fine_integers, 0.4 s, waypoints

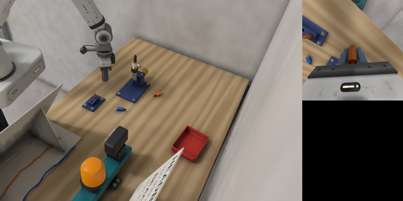R 459 211 44, 0 0 -100, -50 87 0, 29. Base. Camera 873 -671 852, -15 70 -70, 96 28 8
45937,21112,4433,8095,-30323,-67,2950,0,0,0

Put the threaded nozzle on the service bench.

45924,21132,3693,7654,-30502,18,23,30,0,0
